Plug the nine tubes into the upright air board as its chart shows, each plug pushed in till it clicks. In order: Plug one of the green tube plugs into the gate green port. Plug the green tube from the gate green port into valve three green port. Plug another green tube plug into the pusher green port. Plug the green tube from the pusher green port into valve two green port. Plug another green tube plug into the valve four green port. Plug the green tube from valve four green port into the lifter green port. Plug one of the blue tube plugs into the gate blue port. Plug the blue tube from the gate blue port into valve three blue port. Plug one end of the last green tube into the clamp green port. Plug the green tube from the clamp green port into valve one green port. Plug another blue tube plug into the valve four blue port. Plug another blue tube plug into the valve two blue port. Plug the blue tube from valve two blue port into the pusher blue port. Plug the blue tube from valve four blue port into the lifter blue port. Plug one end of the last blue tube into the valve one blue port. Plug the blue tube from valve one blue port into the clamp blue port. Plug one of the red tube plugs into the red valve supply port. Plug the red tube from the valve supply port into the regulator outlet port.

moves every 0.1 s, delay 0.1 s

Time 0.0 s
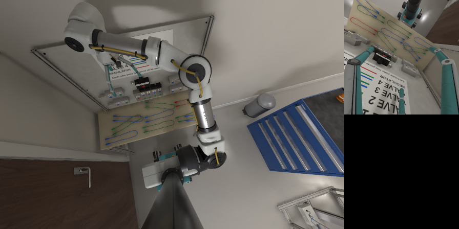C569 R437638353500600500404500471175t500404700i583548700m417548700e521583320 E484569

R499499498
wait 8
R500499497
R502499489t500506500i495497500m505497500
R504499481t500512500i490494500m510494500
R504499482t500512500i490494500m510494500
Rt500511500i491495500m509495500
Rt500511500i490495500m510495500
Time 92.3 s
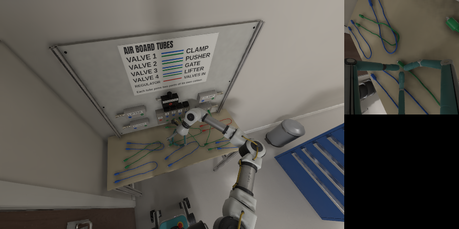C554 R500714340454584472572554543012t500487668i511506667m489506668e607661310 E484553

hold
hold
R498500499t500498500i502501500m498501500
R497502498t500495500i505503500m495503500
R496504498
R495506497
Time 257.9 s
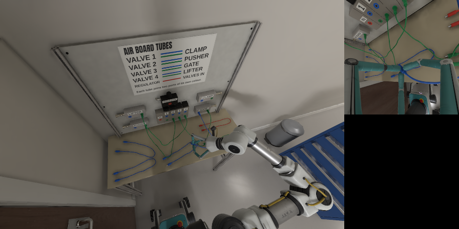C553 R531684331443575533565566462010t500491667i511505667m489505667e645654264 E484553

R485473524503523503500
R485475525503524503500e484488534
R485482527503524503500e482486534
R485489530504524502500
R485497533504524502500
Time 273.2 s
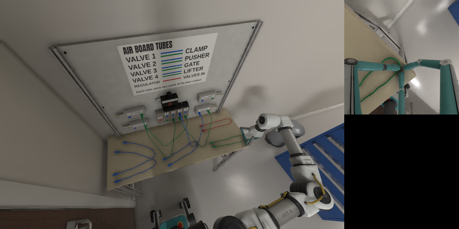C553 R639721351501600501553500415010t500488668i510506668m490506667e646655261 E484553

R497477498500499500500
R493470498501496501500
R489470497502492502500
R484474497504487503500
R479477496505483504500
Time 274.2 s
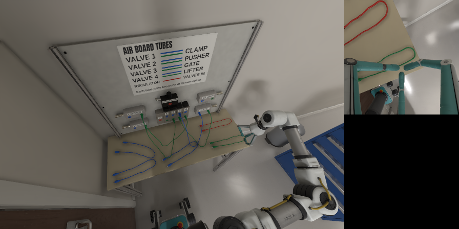C553 R626705350491599508578513438013t500487668i511506668m489506667e647654258 E484553

R473494496504478508500
R473497496504478508500
R473498496503479508500
R473499496503479508500
R473498496503478508500
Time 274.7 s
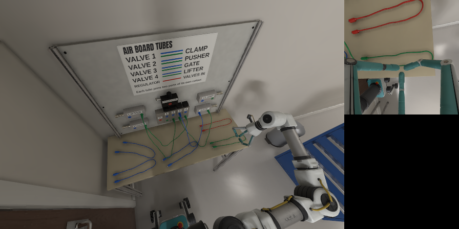C553 R614703349477597509591524466013t500487668i511506668m489506667e647654257 E484553

R473499496502478508500
R473499496501478508500
R474499496501478509500
R473498496501478509500
R473498496500478509500
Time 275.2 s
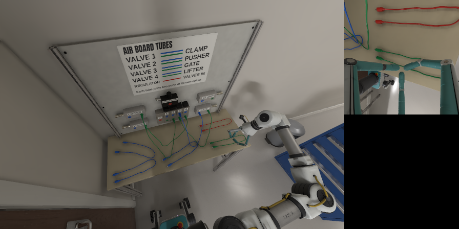C553 R603703347465594502593535496013t500487668i511506668m489506667e646655260 E484553

R473498496499479508500
R473499496499478508500
R473499496498478508500
R473498496498478508500
R473498497497479508500e489501525
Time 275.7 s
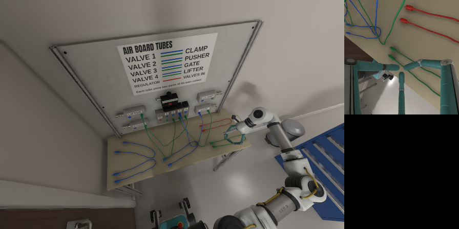C553 R591703345456589488586546523013t500487668i511506668m489506667e644656267 E484553

R474500502497481507500
R476500507498483506500
R482500508498489504500
R490500505499494502500
hold
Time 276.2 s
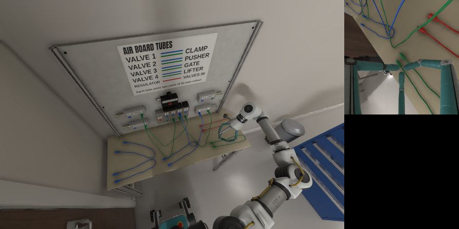C554 R582703346453584473574554541013t500487668i511506668m489506667e638656278 E484553

hold
hold
R491510496500499500500
R484522494
R477532493501498500500
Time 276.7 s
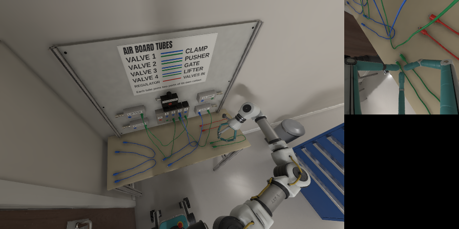C553 R580705346453584473573555542013t500487668i511506668m489506667e637657280 E484553

R477532493501498500500
R483523494
hold
hold
R498500498
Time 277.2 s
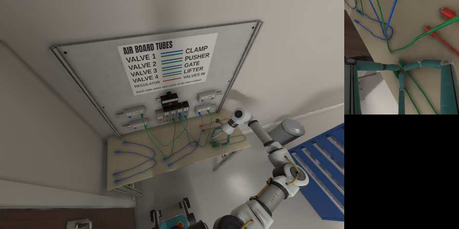C553 R574715344453584472572554543013t500487668i511506668m489506667e637659279 E484553

hold
hold
R499500499t500495500i505503500m495503500
R498501499
R496503498i504502500m496502500
R495505497
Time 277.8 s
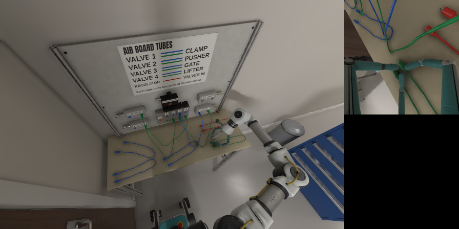C553 R574716344453584472572554543021t500483668i514509668m485508667e637659279 E484553

R494507497t500499500
R494507497
R495505498
R496503498
hold
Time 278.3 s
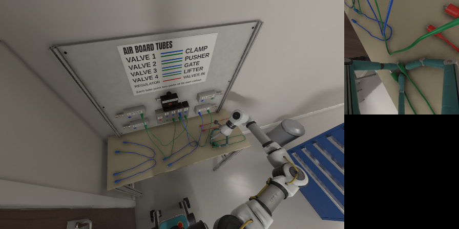C553 R572718344453584472572554543024t500482668i515509668m484508667e637659280 E484553

R498502498500500500500m501501501
hold
hold
Rt500505500i496498500m504499501
hold
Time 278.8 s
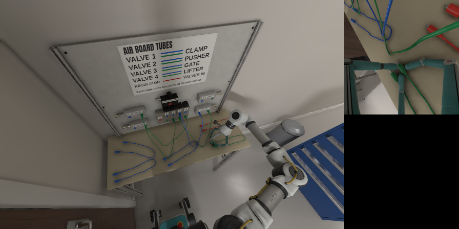C553 R572719344454584472572554543023t500482668i515508667m484509667e637659280 E484553

R498502498t500505499i496498500m504499500
R498502499t500505500i496498500m504499500
Rt500505500i496498500m504499500
Rt500499500i500500501
Rt500501499i499499499m501501500
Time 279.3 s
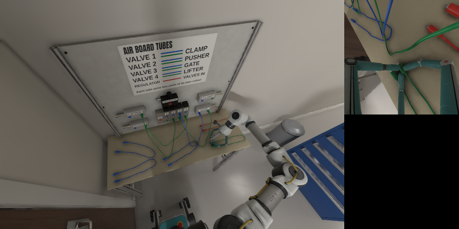C553 R571719344454584472572554543013t500488668i511506668m487506667e637659280 E484553

Rt500504498i495497497m505499498
R499502498t500506498i494497497
hold
Rm506499498
hold
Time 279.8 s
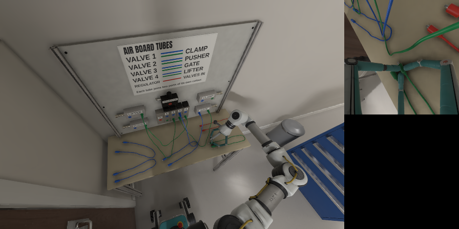C553 R571719344454584472572554543011t500490666i510506668m487505667e637660280 E484553

Rm505499498
hold
Rt500503499i493496495m506499497
Rt500502500i494496496m505499498
hold
